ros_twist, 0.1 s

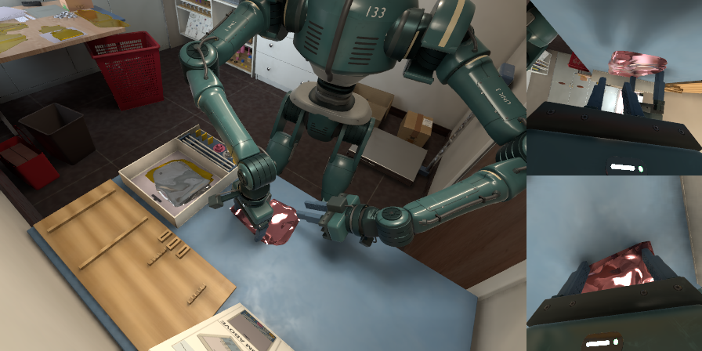R 497 -35 798, -5 -8 -100, -49 -87 9, 93. L 424 89 848, -16 -83 -54, 98 -19 0, 30. Base. Camera 820 120 1371, -63 -25 -74, -45 89 8

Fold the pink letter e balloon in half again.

right_twist: {linear: {x: -0.001, y: -0.014, z: 0.000}, angular: {x: 0.03, y: -0.04, z: 0.06}}
right_gripper: {position: 0.096}
left_twist: {linear: {x: 0.000, y: 0.000, z: 0.000}, angular: {x: 0.00, y: 0.00, z: 0.00}}
left_gripper: {position: 0.030}
cmd_vel: {linear: {x: 0.000, y: 0.000}, angular: {z: 0.00}}
